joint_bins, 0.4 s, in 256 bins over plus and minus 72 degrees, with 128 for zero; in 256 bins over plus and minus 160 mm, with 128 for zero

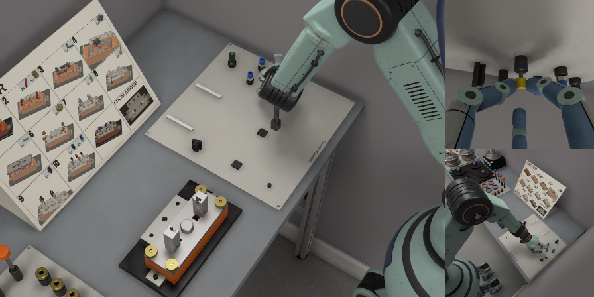R joints 5 34 119 -105 36 93, 492 -194 45, 36 -61 -70, 93 14 35, 26, tips 0 -12 147, 13 9 148, -31 17 147. Torso joints 287. Base. Camera 47 704 1153, 32 -49 -81, -83 -56 0

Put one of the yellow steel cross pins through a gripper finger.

127 119 130 138 126 110 19 128 128 128 128 128 128 128 128 128 128 128 128 128
